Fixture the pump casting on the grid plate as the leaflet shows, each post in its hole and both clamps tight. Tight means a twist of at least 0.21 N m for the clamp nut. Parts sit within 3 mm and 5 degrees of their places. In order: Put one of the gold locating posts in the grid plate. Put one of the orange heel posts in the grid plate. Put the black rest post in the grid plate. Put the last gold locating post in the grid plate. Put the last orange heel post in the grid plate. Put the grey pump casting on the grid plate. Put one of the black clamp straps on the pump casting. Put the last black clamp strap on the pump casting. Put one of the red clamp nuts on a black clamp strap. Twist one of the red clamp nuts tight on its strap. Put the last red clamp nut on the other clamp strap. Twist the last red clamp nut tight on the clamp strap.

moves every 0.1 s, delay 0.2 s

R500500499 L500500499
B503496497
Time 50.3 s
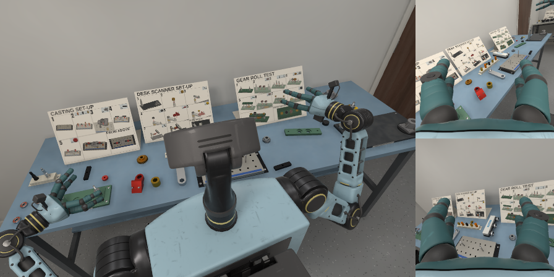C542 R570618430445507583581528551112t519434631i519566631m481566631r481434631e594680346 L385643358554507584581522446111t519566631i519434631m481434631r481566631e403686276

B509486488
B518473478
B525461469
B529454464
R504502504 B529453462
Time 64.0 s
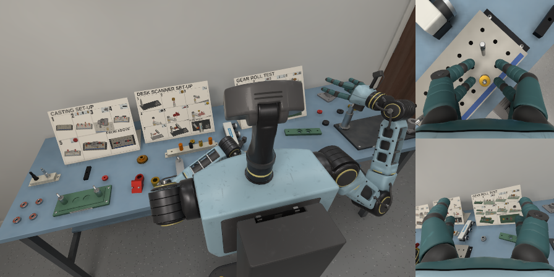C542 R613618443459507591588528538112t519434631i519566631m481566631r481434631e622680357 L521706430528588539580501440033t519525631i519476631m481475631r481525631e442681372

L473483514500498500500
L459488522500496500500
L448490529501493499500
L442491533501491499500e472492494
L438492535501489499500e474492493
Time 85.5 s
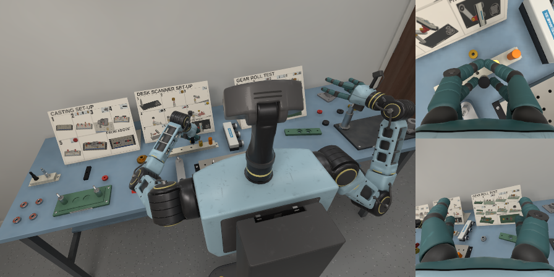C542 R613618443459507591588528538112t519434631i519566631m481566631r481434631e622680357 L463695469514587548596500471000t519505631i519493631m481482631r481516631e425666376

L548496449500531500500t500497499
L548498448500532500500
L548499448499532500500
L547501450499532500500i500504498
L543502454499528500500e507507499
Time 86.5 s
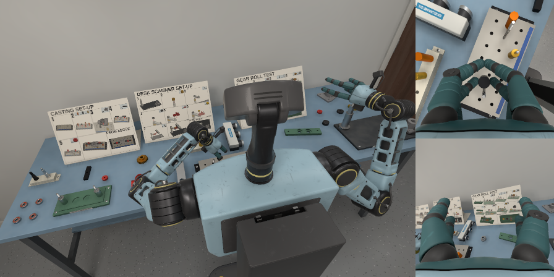C542 R613618443459507591588528538112t519434631i519566631m481566631r481434631e622680357 L497694437541587528554501416000t519505631i519493631m481482631r481516631e424672370

L500523497
hold
hold
hold
hold
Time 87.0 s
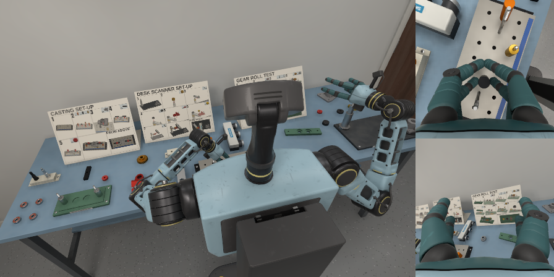C542 R613618443459507591588528538112t519434631i519566631m481566631r481434631e622680357 L500703434543587525549500413000t519506631i519493631m481482631r481516631e424675367

hold
L501499500
L502499500500500501500
L502499500i500503498
L501500500
L500502499
L499505499
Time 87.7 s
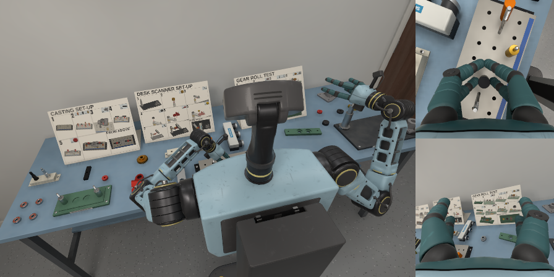C542 R613618443459507591588528538112t519434631i519566631m481566631r481434631e622680357 L500704434543587525549500413000t519506631i519493631m481482631r481516631e425675368

L499508499t500498499
L499510499
L499511499
L499511499
L499508499
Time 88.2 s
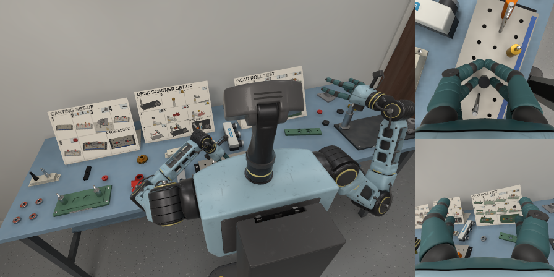C542 R613618443459507591588528538112t519434631i519566631m481566631r481434631e622680357 L500706434543587524549500413000t519505631i519492630m481482631r481516631e425676367

hold
hold
hold
L499499499t500499499m500504499r500496499
L499498499t500505500i500498500m500502500r500499500
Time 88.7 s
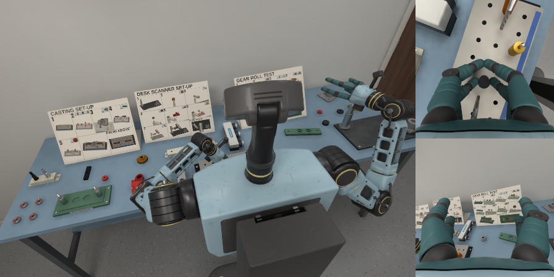C542 R613618443459507591588528538112t519434631i519566631m481566631r481434631e622680357 L500709434543587524549500413000t519505631i519492630m481482631r481516631e425676366

Lt500515501i500487501m500497500r500505500
Lt500520500i500481500m500494500r500508500
L500498499t500516500i500483500m500494500r500508500
L500496499i500491500r500505500
L500489499
L499480498500498500500t500501500
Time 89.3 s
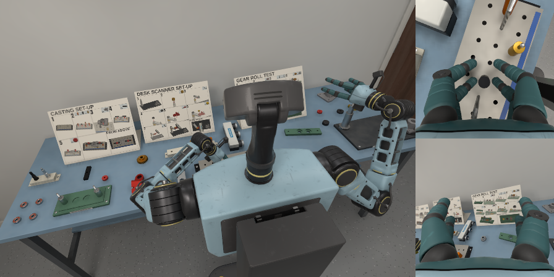C542 R613618443459507591588528538112t519434631i519566631m481566631r481434631e622680357 L500708434543587525549500413031t519524631i519477631m481477631r481523631e425676366

L498473496499492501500t500499500e502497505
L498469494498485501500
L497468491497479502500i500501500
L497468489498475502500
L496470487498473502500t500499500
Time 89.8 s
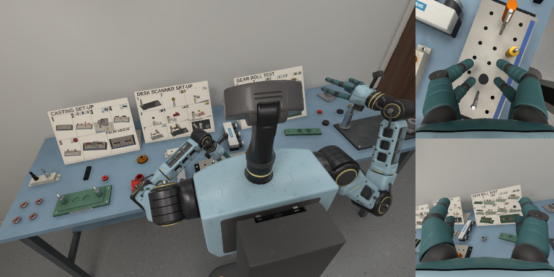C542 R613618443459507591588528538112t519434631i519566631m481566631r481434631e622680357 L500701434540588527555500417036t519526631i519474631m481475631r481525631e425675368

L495471486499473502500
L494472484500473501500
L494473483500473500500e501491510
L493472482501475500500e496485512
L493473482501478499500e494481514
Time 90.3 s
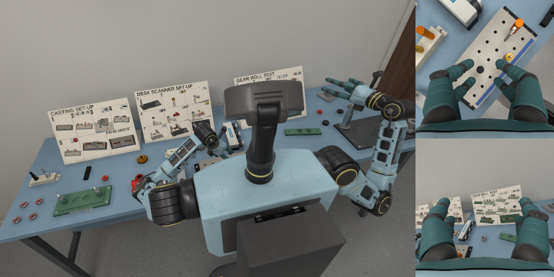C542 R613618443459507591588528538112t519434631i519566631m481566631r481434631e622680357 L499690429527589536580500440034t519525631i519475631m481475631r481525631e427674370

L494480486501485500500e495484511
L496488491
hold
L499498498500499500500
hold
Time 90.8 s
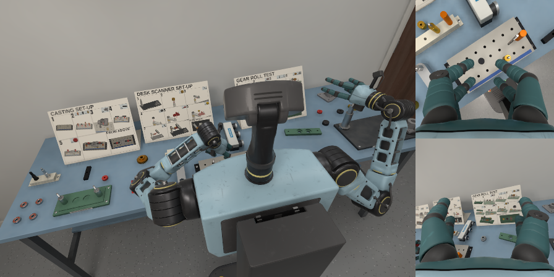C542 R613618443459507591588528538112t519434631i519566631m481566631r481434631e622680357 L497681424517588544593500464034t519525631i519475631m481475631r481525631e425669374

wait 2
B500497501
B501491504
B502484507
B503477510
B503471513
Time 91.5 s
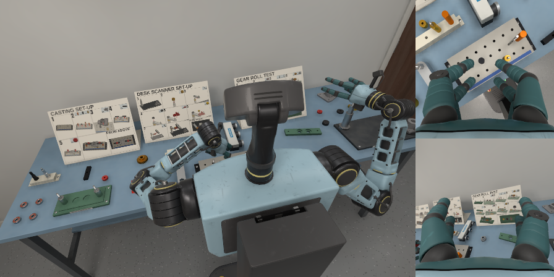C542 R613618444459507591588528538112t519434631i519566631m481566631r481434631e624680358 L497680424517588544594500465034t519525631i519475631m481475631r481525631e426668374

B504465515
B505460518
B506455520
B506450522
B506445524
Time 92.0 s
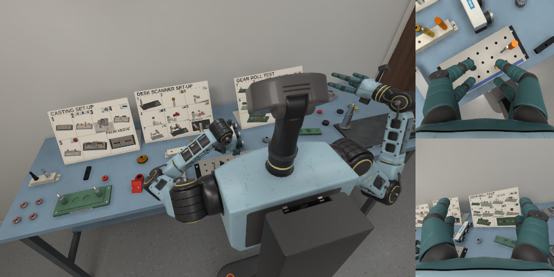C542 R622618452455507589587528542112t519434631i519566631m481566631r481434631e637680368 L506680427515588545595500469034t519525631i519475631m481475631r481525631e439668375

B507442526
B508439527
B508437528
B508435529
B509434529
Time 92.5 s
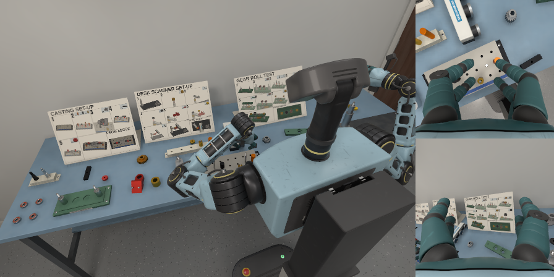C542 R639618472446507584582528550112t519434631i519566631m481566631r481434631e660680388 L526680436510588546598500478034t519525631i519475631m481475631r481525631e463668377

B509433529
B509434529
B508435529
B508437528
B508439527
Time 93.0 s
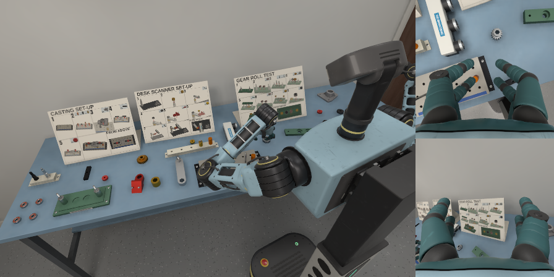C542 R655618496438507578576528558112t519434631i519566631m481566631r481434631e686680415 L547680448505588546599500489034t519525631i519475631m481475631r481525631e490668383

B508442525
B507445524
B506450522
B505455520
B505460518
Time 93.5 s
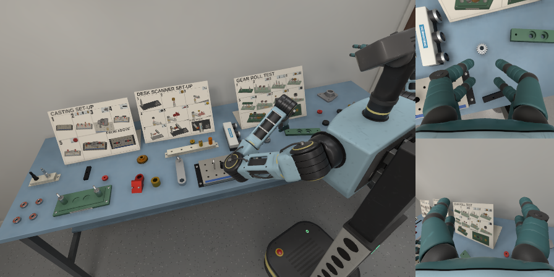C542 R668619520431507572570528565112t519434631i519566631m481566631r481434631e706680441 L565680461501588547600500498034t519525631i519475631m481475631r481525631e514668390

B504465515
B503471513
B502478510
B502484507
B501491504
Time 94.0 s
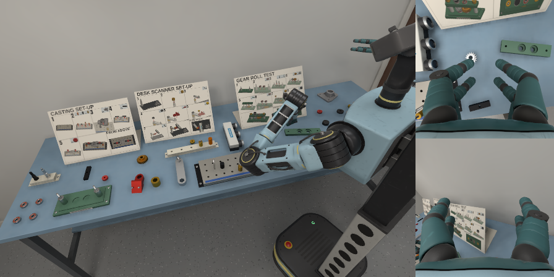C542 R674618534426507567566528569112t519434631i519566631m481566631r481434631e718680459 L575680470498588547600500504034t519525631i519475631m481475631r481525631e529668396

hold
hold
hold
hold
hold
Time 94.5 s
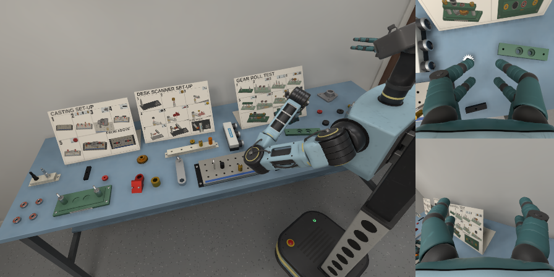C542 R676618538425507566565528571112t519434631i519566631m481566631r481434631e720680463 L578680472497588547600500506034t519525631i519475631m481475631r481525631e533668398

L486501500500499500500e488490491
L469503501500497500500e480485482
L450504501500493500500e477485473
L437505502501488501500
L430506503501483501500
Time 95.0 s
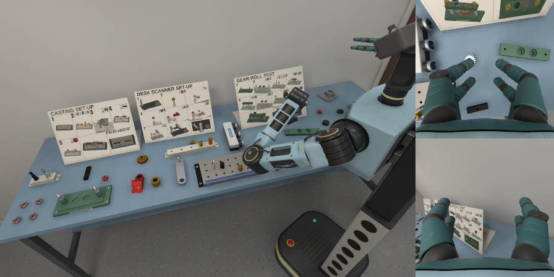C542 R676619538425507566565528571112t519434631i519566631m481566631r481434631e720680463 L575681473496588547600500507034t519525631i519475631m481475631r481525631e530666396

L427506504501480501500
L426506504501479501500
L425506504502478502500
L425507504502478502500
L425507504502477501500
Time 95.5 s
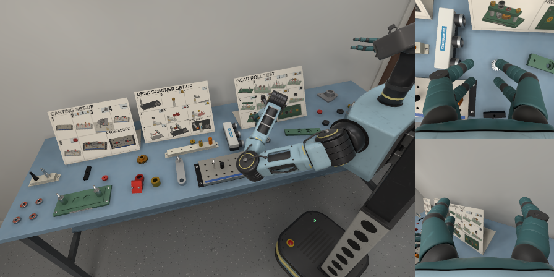C542 R676618538425507566565528571112t519434631i519566631m481566631r481434631e720680463 L548683473487588545596500527034t519525631i519475631m481475631r481525631e524662384

L425507504502477501500
L425507504502477501500
L425506504501478501500
L425506504501478501500
L425507504501478501500
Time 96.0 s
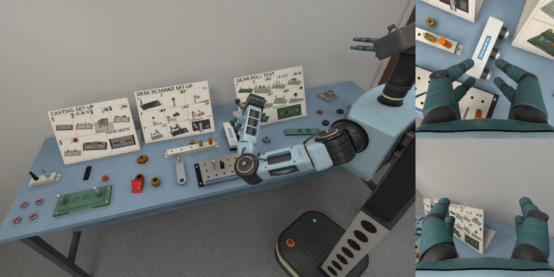C542 R676618538425507566565528571112t519434631i519566631m481566631r481434631e720680463 L519686475473587541584500555034t519525631i519475631m481475631r481525631e522660379

L426508504501478501500
L427509504501478501500
L429511504501479501500
L435512504501483501500
L444513503501488502500
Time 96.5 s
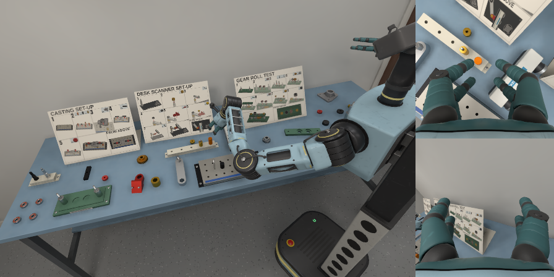C542 R676618538425507566565528571112t519434631i519566631m481566631r481434631e720680463 L489689475462587531564500577034t519525631i519475631m481475631r481525631e521657384

L459516502501493502500
L473518501
L486514500
hold
hold
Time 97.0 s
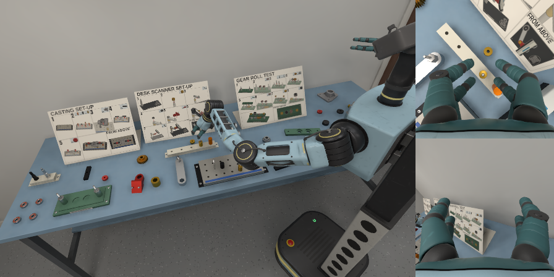C542 R676618538425507566565528571112t519434631i519566631m481566631r481434631e720680463 L468695476457587525551500586034t519525631i519475631m481475631r481525631e523655392

hold
hold
hold
L501506500t500498499i500504499m500503499r500497499
L501512501t500494499i500510498m500509498r500491498
L501520501t500498499i500504499m500503499r500496499e506509505
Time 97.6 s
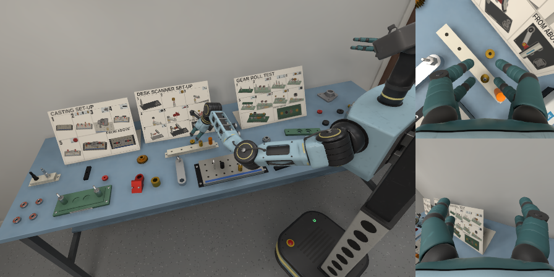C542 R676618538425507566565528571112t519434631i519566631m481566631r481434631e720680463 L467697476456586526551500586034t519525631i519475631m481475631r481525631e523655393

L501523500t500494499i500508498m500509498r500491498
L501522500t500502501i500496501m500496501r500504501
L500518499
L500511499
Lr500503501
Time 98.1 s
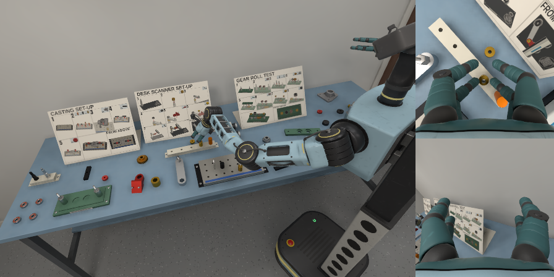C542 R676618538425507566565528571112t519434631i519566631m481566631r481434631e720680463 L467704477457586526551500586021t519520630i519482629m481482629r481518629e525658394

hold
hold
hold
L501502498t500495500i500504500m500504500r500495500
L501505497
L501505497t500495500i500504500r500495500
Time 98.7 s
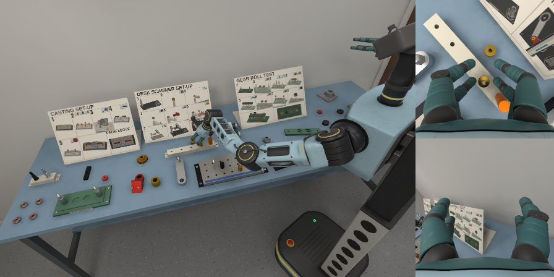C542 R676618538425507566565528571112t519434631i519566631m481566631r481434631e720680463 L467707477456586526551500586030t519523631i519477631m481477631r481524631e525659394

Lt500495500i500504500m500504500r500495500
Lt500495500i500504500m500504500r500495500
Lt500495500i500504500r500495500
Lt500495500i500504500m500499500r500500499
Lt500495500i500504500r500501499
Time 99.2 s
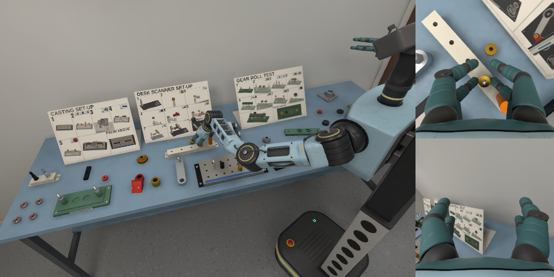C542 R676618538425507566565528571112t519434631i519566631m481566631r481434631e720680463 L467709476456586526551500586017t519516631i519482631m481481631r481518631e525660393

Lt500495500i500504500m500499500
Lt500495500i500504500
Lt500495500i500504500
Li500504500
Li500504500r500501500
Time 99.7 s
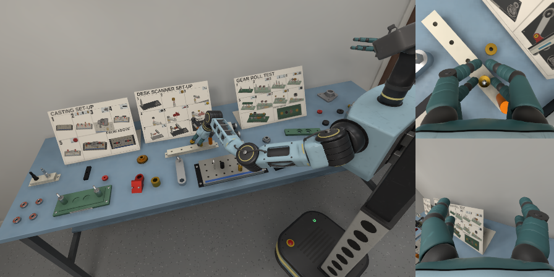C542 R676618538425507566565528571112t519434631i519566631m481566631r481434631e720680463 L467709476456586526551500586003t519508631i519488631m481481631r481518631e525660393

Li500505500
Li500505500
Lt500496498i500505498m500505499r500495499
L500498499t500499499i500504499m500504500r500496500
L500495499m500504500r500496500
L500487499t500496499i500506498m500503499r500498499
L500478499t500495498i500507497m500504498r500496498
L501470499i500506497
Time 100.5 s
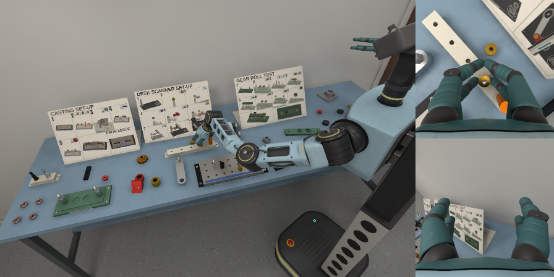C542 R676618538425507566565528571112t519434631i519566631m481566631r481434631e720680463 L467708476456586526551500586000t519506631i519493632m481482631r481517631e525659393

L502467497t500495498i500507497m500504499r500496499
L508471493
L516478488500501500500
L528485480500503500500t500496498i500506497
L539489473500505500500t500497498
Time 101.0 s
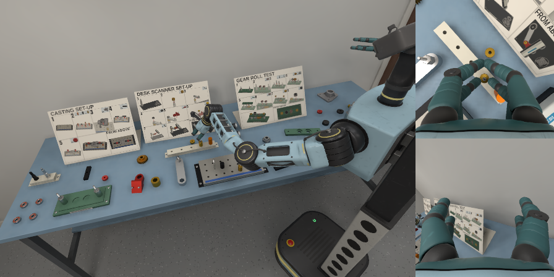C542 R676618538425507566565528571112t519434631i519566631m481566631r481434631e720680463 L467699476456586526551500586000t519505631i519493632m481486630r481514630e523657392

L549492467500507500500
L555495463500508500500e496506452
L558497461499508499500
L559498460499508499500i500505498
L558499461499508499500
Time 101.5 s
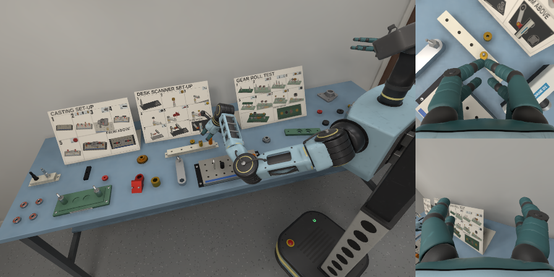C542 R676618538425507566565528571112t519434631i519566631m481566631r481434631e720680463 L482693467457585529556500583000t519505631i519493631m481487630r481513630e521658376

L555501463499508498500t500497499
L549503467499507498500
L541506472499506498500
L529512480t500497498
L518518488499503499500i500504498
